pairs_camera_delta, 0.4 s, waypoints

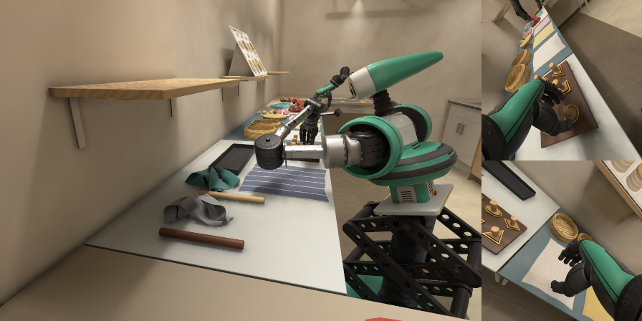R 463 -303 1518, 0 94 33, -98 -7 19, 47, tips 15 16 125, 21 78 125, 4 78 125, -12 78 122, -28 80 109. L 325 -71 1231, -1 94 34, -17 34 -93, 44, tips 15 -17 125, 21 -77 125, 4 -76 125, -13 -76 122, -27 -78 109. Base. Camera 406, 0 -94 -33

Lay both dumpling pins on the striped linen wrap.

R: position x=+0 y=+0 z=+0 rotation rx=-0.4 ry=-0.4 rz=-0.2 grip=+1 thumb thumb_x=+0 thumb_y=+0 thumb_z=+0 middle middle_x=+0 middle_y=+0 middle_z=+0 ring ring_x=+0 ring_y=+1 ring_z=+0 little little_x=+1 little_y=-1 little_z=+0 | L: position x=+0 y=-14 z=-4 thumb thumb_x=+0 thumb_y=+0 thumb_z=+0 index index_x=+0 index_y=+0 index_z=+0 middle middle_x=+0 middle_y=+0 middle_z=+0 ring ring_x=+0 ring_y=+0 ring_z=+0 little little_x=+0 little_y=+1 little_z=+0 | base forward=+0 left=+0 turn_left=+0.0
